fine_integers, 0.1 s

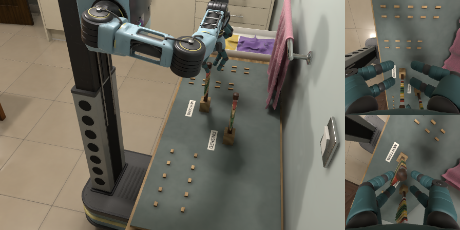R 374 62 242, 0 0 -100, 81 59 0, 32, tips 18 -24 131, 19 24 131, -19 24 131, -19 -24 131. L 353 253 247, 0 0 -100, 100 6 0, 26, tips 19 21 109, 19 -21 109, -19 -21 109, -19 21 109. Base. Camera 527 -1064 976, -20 73 -66, 96 27 2
37374,6190,24188,14201,27976,-23,3215,1836,-2397,13092,1857,2439,13123,-1857,2351,13112,-1857,-2370,13092,35256,25346,24736,-21570,-22806,47,2633,1858,2115,10907,1857,-2138,10878,-1857,-2134,10882,-1857,2148,10870,0,0,0

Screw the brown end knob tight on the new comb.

38025,6977,24233,5672,30864,-23,3213,1835,-2457,13063,1857,2476,13044,-1857,2381,13118,-1857,-2350,13125,35255,25365,24748,-21562,-22799,30,2678,1857,2130,10914,1857,-2127,10849,-1857,-2139,10847,-1857,2099,10845,-18,-14,-2
